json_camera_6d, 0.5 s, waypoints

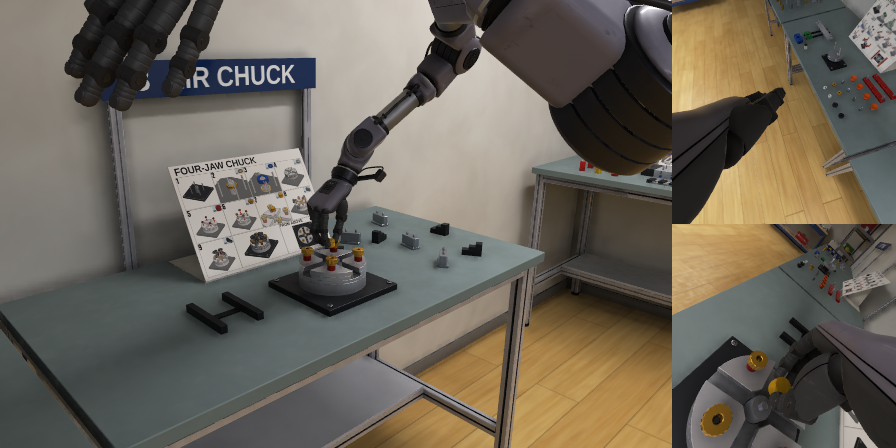R -12 36 1330, -1 95 30, -69 21 -69, 15, tips 15 33 124, 22 63 125, 5 62 125, -12 42 56, -28 40 51. L -108 -137 461, -6 68 73, 64 -54 55, 29, tips 55 -104 74, 30 -143 97, 5 -154 102, -20 -144 98, -44 -120 88. Base. Camera 1410, 1 -95 -30
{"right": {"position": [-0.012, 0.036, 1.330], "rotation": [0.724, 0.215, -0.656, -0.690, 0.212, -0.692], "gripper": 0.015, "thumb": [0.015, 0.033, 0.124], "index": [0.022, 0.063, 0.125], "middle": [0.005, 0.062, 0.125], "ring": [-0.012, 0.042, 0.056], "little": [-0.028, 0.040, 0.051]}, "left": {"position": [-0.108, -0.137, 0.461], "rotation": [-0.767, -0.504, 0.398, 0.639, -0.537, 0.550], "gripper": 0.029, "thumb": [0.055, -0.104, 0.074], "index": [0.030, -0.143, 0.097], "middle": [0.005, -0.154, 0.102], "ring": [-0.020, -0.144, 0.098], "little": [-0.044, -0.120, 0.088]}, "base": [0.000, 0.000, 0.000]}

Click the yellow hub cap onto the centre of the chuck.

{"right": {"position": [-0.006, 0.051, 1.345], "rotation": [0.742, 0.203, -0.639, -0.671, 0.212, -0.711], "gripper": 0.000, "thumb": [0.017, 0.054, 0.117], "index": [0.021, 0.053, 0.122], "middle": [0.005, 0.049, 0.120], "ring": [-0.012, 0.043, 0.055], "little": [-0.028, 0.041, 0.050]}, "left": {"position": [-0.108, -0.137, 0.460], "rotation": [-0.767, -0.503, 0.399, 0.639, -0.536, 0.552], "gripper": 0.029, "thumb": [0.055, -0.104, 0.074], "index": [0.031, -0.143, 0.097], "middle": [0.005, -0.153, 0.102], "ring": [-0.020, -0.144, 0.098], "little": [-0.044, -0.122, 0.085]}, "base": [0.000, 0.000, 0.000]}
